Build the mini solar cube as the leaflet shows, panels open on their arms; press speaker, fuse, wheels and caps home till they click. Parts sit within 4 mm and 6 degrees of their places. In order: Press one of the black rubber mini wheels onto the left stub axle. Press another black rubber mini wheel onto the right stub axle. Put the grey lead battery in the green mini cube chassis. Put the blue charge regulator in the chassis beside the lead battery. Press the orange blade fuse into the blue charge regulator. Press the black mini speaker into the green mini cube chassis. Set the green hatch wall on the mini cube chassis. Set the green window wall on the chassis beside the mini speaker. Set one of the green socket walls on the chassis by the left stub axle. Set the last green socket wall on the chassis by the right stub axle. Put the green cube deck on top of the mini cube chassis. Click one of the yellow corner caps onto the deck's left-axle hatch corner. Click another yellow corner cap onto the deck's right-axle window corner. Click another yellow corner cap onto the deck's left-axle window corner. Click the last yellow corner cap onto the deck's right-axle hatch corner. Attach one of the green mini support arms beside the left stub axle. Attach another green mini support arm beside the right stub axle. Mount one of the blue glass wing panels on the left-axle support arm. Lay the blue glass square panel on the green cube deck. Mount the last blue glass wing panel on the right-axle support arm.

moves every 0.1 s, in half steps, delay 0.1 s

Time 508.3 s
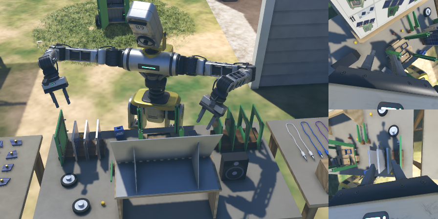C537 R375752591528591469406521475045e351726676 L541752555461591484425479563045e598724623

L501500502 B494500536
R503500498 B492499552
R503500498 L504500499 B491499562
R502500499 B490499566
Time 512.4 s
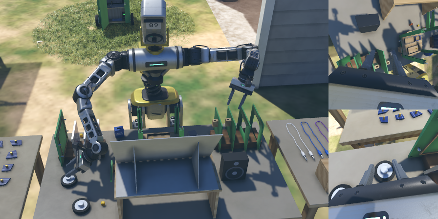C537 R380815542421561491486496599050e398746604 L581752591469591472408479534045e612724674

R496506498495504503500
hold
R500500500498500501500
hold
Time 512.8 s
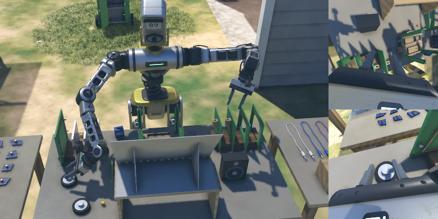C537 R379816541419558492490500599050e400749603 L581752591469591472408479534045e612724674

hold
hold
R499520503
R498538504
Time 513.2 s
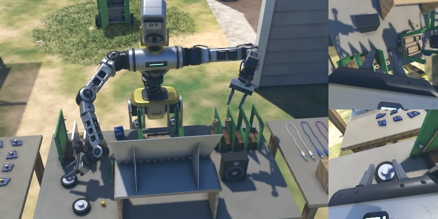C537 R379816541418557491490500599050e400749603 L581752591469591472408479534045e612724674

R498540504
R501528502
R500516500
hold
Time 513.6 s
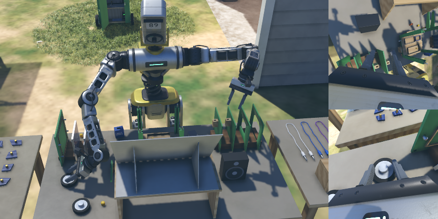C537 R379824542418557492490500599050e403753603 L581752591469591472408479534045e612724674

hold
R503500501500500500463
hold
R500500500
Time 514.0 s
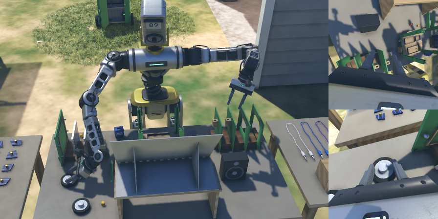C537 R379824542418557492490500599046e403754603 L581752591469591472408479534045e612724674

hold
hold
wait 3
R497500499
hold
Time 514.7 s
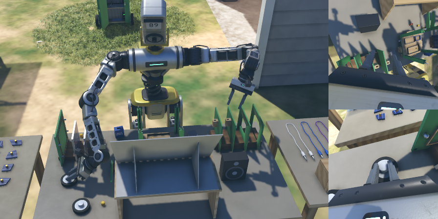C537 R379824542418557491490500599025e403754603 L581752591469591472408479534045e612724674

hold
hold
R502478499502500499500
R504452499503498498500
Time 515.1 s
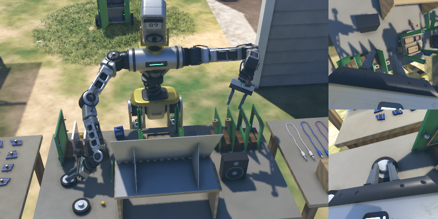C537 R378824542418557492490500599025e403754603 L581752591469591472408479534045e612724674

R511430498509496499500
R521420498516492499500e488442496
R531408496525486498500e492438496
R539400497532482497500
